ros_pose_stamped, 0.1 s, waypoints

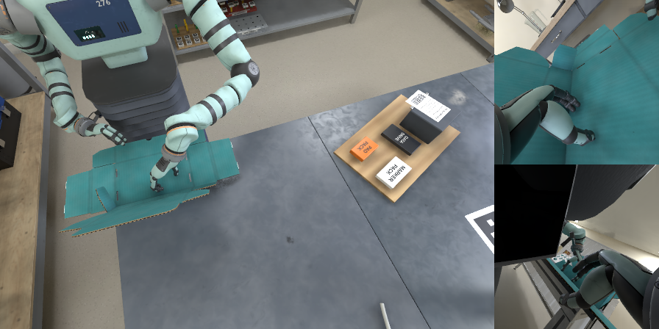R 283 -87 770, 55 57 -61, 43 44 79, 44, tips 12 11 105, 18 67 105, 3 68 105. L 472 37 775, 0 0 -100, -44 90 0, 48, tips 13 -10 105, 18 -70 106, 4 -70 105. Base. Camera 867 176 1483, -46 14 -88, 31 95 -2
right_pose: {position: {x: 0.2830, y: -0.0873, z: 0.7705}, orientation: {x: 0.339, y: 0.832, z: 0.407, w: 0.165}}
right_gripper: {position: 0.0438}
right_thumb: {thumb_x: 0.0122, thumb_y: 0.0111, thumb_z: 0.1045}
right_index: {index_x: 0.0177, index_y: 0.0673, index_z: 0.1053}
right_middle: {middle_x: 0.0032, middle_y: 0.0677, middle_z: 0.1053}
left_pose: {position: {x: 0.4722, y: 0.0365, z: 0.7750}, orientation: {x: 0.225, y: -0.974, z: 0.001, w: 0.000}}
left_gripper: {position: 0.0480}
left_thumb: {thumb_x: 0.0127, thumb_y: -0.0098, thumb_z: 0.1047}
left_index: {index_x: 0.0180, index_y: -0.0705, index_z: 0.1056}
left_middle: {middle_x: 0.0035, middle_y: -0.0704, middle_z: 0.1053}
base: {forward: 0.0000, left: 0.0000, turn_left: 0.000}

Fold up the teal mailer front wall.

right_pose: {position: {x: 0.3042, y: -0.0728, z: 0.7608}, orientation: {x: 0.325, y: 0.841, z: 0.403, w: 0.158}}
right_gripper: {position: 0.0445}
right_thumb: {thumb_x: 0.0122, thumb_y: 0.0118, thumb_z: 0.1045}
right_index: {index_x: 0.0177, index_y: 0.0667, index_z: 0.1053}
right_middle: {middle_x: 0.0040, middle_y: 0.0686, middle_z: 0.1043}
left_pose: {position: {x: 0.4724, y: 0.0365, z: 0.7632}, orientation: {x: 0.226, y: -0.974, z: -0.007, w: 0.003}}
left_gripper: {position: 0.0491}
left_thumb: {thumb_x: 0.0127, thumb_y: -0.0115, thumb_z: 0.1042}
left_index: {index_x: 0.0178, index_y: -0.0705, index_z: 0.1052}
left_middle: {middle_x: 0.0029, middle_y: -0.0750, middle_z: 0.1069}
base: {forward: 0.0000, left: 0.0001, turn_left: 0.000}
